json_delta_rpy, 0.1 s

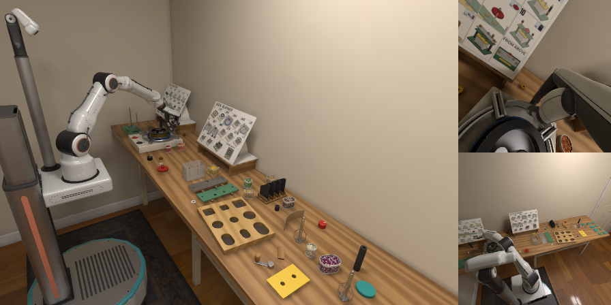R 733 373 95, 4 0 -100, 100 -3 4, 0, tips 23 57 176, 24 75 178, 9 64 89, -14 61 79, -31 59 72. Base. Camera -2 -1356 748, 54 73 -41, 82 -57 5

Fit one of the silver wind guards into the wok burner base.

{}
